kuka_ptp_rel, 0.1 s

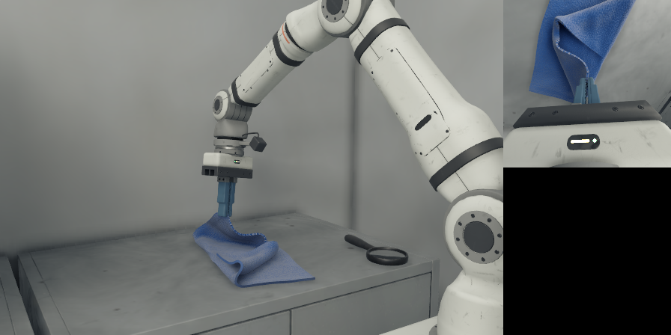R joints -8 33 89 11 63 -16, 616 116 93, -10 15 -98, -31 93 18, 3. Torso joints 493. Camera -329 601 337, 86 -50 -14, -50 -86 -1

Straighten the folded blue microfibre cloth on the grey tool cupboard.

PTP_REL {A1 1.99, A2 1.67, A3 -2.84, A4 1.44, A5 2.87, A6 -2.36}
GRIP(3.8)
